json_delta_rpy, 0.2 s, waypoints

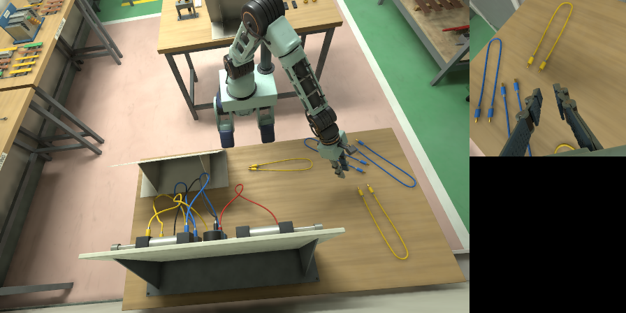R 502 353 117, 35 40 -85, 75 -66 -1, 26. Base. Camera 819 -11 967, -46 -6 -89, 8 99 -11

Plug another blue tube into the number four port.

{"arm": {"position": {"x": -15.9, "y": 48.5, "z": -10.0}, "rotation": {"roll": -0.9, "pitch": 0.4, "yaw": 1.0}}, "base": {"forward": 0.1, "left": 0.0, "turn_left": 0.0}}
